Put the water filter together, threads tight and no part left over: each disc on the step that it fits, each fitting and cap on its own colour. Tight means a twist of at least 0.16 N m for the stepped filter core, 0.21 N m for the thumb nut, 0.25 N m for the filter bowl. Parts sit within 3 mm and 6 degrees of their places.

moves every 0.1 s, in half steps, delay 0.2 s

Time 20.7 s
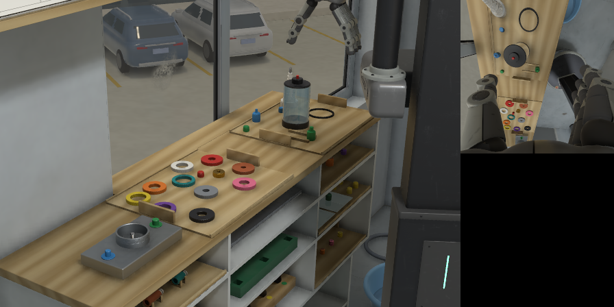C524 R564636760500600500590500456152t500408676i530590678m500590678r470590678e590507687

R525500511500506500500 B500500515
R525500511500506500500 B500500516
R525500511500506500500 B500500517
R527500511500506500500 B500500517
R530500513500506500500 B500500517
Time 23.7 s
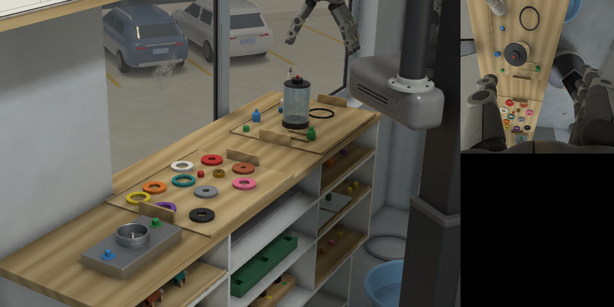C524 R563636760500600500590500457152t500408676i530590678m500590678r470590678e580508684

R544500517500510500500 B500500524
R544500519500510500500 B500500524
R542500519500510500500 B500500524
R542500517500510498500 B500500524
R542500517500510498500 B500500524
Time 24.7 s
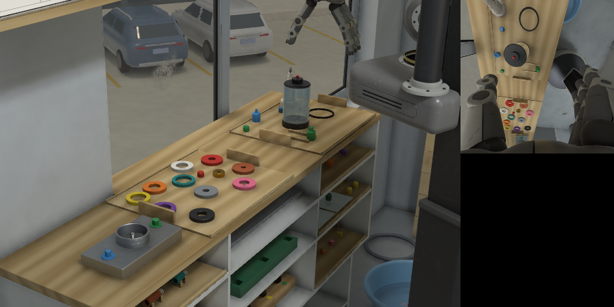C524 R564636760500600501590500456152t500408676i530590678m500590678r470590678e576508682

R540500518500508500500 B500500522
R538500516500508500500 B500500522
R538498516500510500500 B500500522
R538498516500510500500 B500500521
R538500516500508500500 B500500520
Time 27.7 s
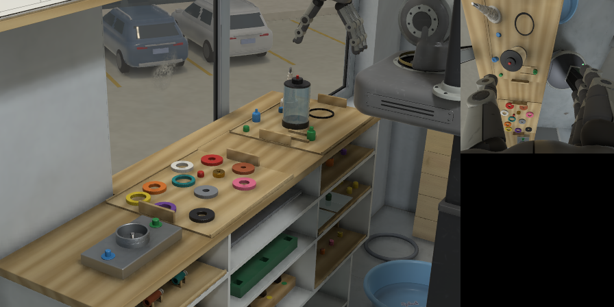C524 R569636762501600500588499453152t500408676i530590678m500590678r470590678e569511682

R506500501 B500500502
R504500502
R502500502
R504500502500502500500
hold
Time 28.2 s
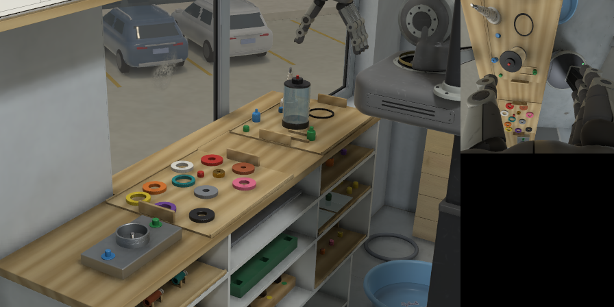C524 R569636762501600500588500453152t500408676i530590678m500590678r470590678e569511682

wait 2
Ri500503499r500503499
Ri500513494r500513494
Ri500520490r500520490
Ri500528483r500528483
Ri500522485r500522485
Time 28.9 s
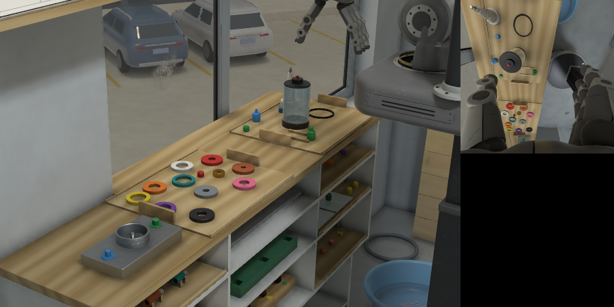C524 R570636763501600500588500452152t500408676i530597675m500590678r470597675e569511682

Ri500512491r500512491
Ri500506494r500506494
hold
Rt500501500m500499500
R497500508500496500500t500509500m500491500
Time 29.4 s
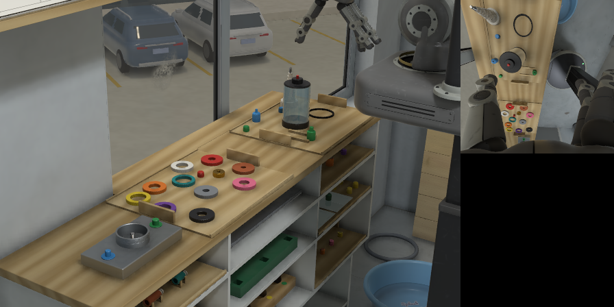C524 R570636763501600500588500452152t500407676i530621660m500590678r470621660e569511682

R491502523500492500500t500512500m500488500
R484504540500486500500t500511500m500489500
R476504557500482500500t500509499m500490499
R472506572500476500500t500507499m500489499
R471510580500472502500t500507500m500489500
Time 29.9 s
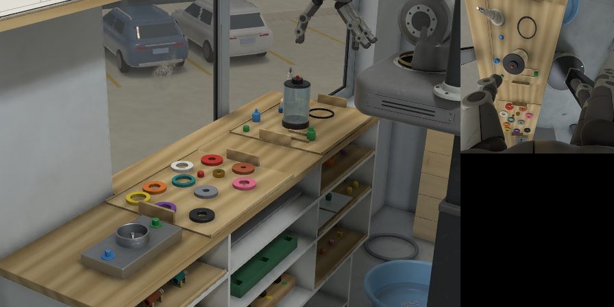C524 R568636768501600500591499458137t500418676i530619662m500578679r470619662e567514686

R469514582500472502500t500507500m500488500
R469514582502472502500t500507500m500487500
R469512582502472502500t500508500m500488500
R469512582502472502500t500508500m500488500
R467522580502472502500t500508499m500488500
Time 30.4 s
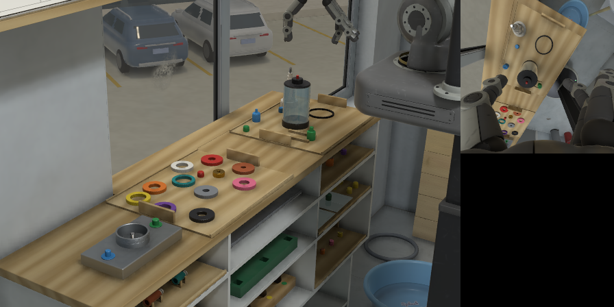C524 R558640792501600500599499485106t500429676i530619662m500559678r470619662e563530705

R466536574502472502500t500509500m500488500
R473554561502472502500t500510500m500495500
R485572548502472502500t500510500m500496500
R492578533502472502500t500510500
R492576521502476502500t500509500
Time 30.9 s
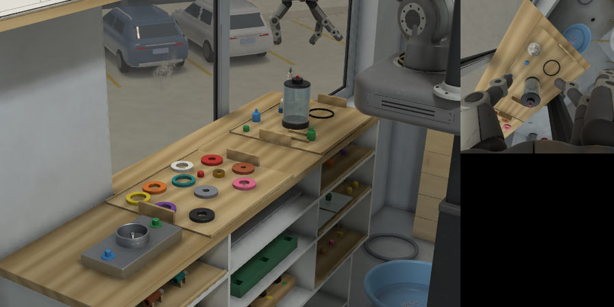C524 R550650811501600499599500512080t500441676i530619662m500545678r470619662e563550721

R493564513502480502500t500500499m500498500
R495548509502486502500t500507499i500504497m500486498r500504497
R499528506502492500500t500504500i500506495m500499500r500506495
Rt500505500m500502500
Rt500503500i500503497m500502500r500503497
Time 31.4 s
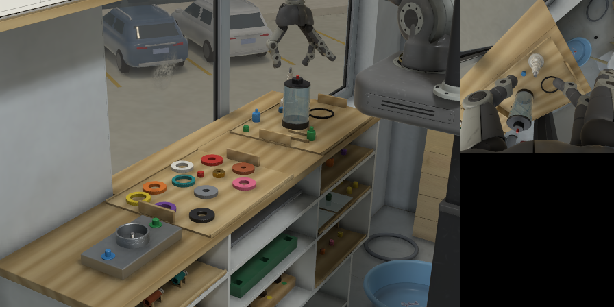C524 R548667816500600500595500531068t500449676i530619662m500540678r470619662e564560727

Rt500503500m500503500
hold
Ri500503497r500503497
hold
hold
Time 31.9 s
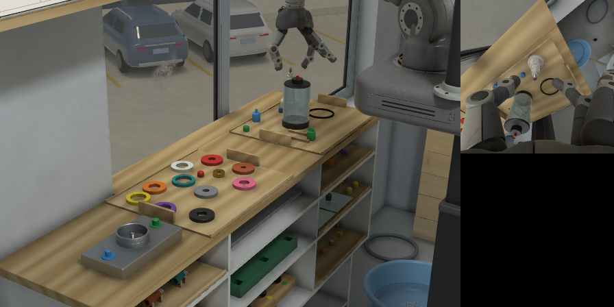C524 R548668816500600500595500532063t500455676i530622660m500541678r470622660e564561727

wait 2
R500508500t500508500i500502498m500496500r500502498
R498516502t500510500
R498526502t500505500m500495500
R496534500t500505500i500503497m500496500r500503497
R496538500502498502500m500495500
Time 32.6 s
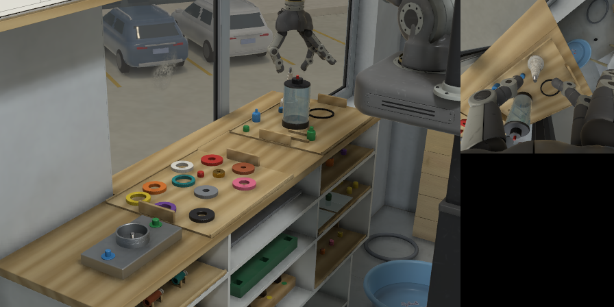C524 R548670817500600500595500532054t500461676i530621660m500539678r470621660e564562727

R496542500t500501500m500499500
R496540500t500506499i500502498m500491499r500502498
R496536500t500501500i500504496m500498500r500504496
R498528498t500506499i500503498m500492499r500503498
R500518500t500499501i500505496m500502501r500505496
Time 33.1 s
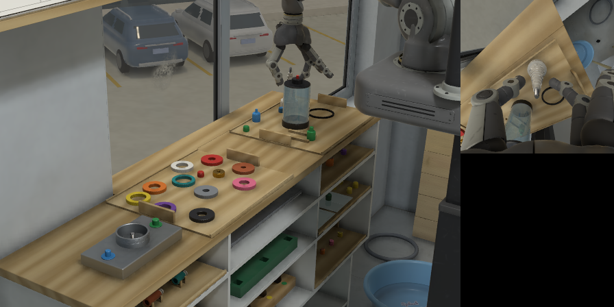C524 R547681817500600500595500533043t500465676i530620661m500532677r470620661e563569729

R500508500
hold
Rt500499500
hold
hold
R500502500t500505500m500495500
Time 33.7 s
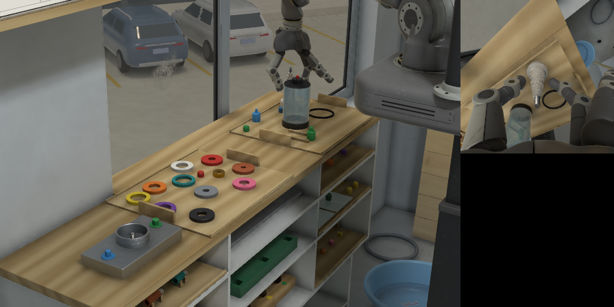C524 R547685817499600501595500532044t500465676i530623658m500533678r470623658e563571730

R502502500
Rt500505500m500494500
Rt500505500m500494500
Rt500505500m500495500
Rt500505500m500494500
Rt500505500m500494500
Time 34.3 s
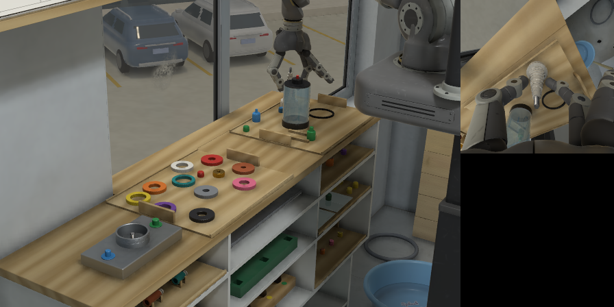C524 R547685817499600501595500532029t500472676i530623658m500525678r470623658e563571730

Rt500505500m500494500
Rt500503499i500501499m500495498r500501499
Rt500508497i500498502m500487495r500498502
Rt500514494i500494505m500478490r500494505
Rt500519492i500492507m500472487r500491507
Ri500491507r500491507
